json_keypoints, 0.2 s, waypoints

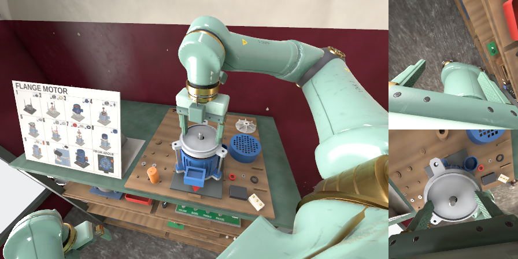R 376 -216 1051, 0 0 -100, -82 -57 0, 86. L 402 191 750, 0 0 -100, 0 -100 0, 110. Base. Head -34 43. Camera 158 -47 1323, 61 -41 -68, -56 -83 0
{"right": {"points": [376.1, -215.9, 1170.8, 419.1, -186.1, 1050.5, 332.1, -246.3, 1051.0]}, "left": {"points": [402.0, 191.0, 869.6, 401.9, 126.1, 749.6, 401.9, 256.1, 749.6]}, "base": [0.0, 0.0, 0.000], "head": [-0.593, 0.742]}

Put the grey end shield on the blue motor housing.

{"right": {"points": [375.5, -215.4, 1158.4, 424.3, -181.6, 1038.1, 325.8, -249.8, 1038.7]}, "left": {"points": [401.8, 191.1, 869.6, 401.8, 126.1, 749.6, 401.8, 256.1, 749.6]}}
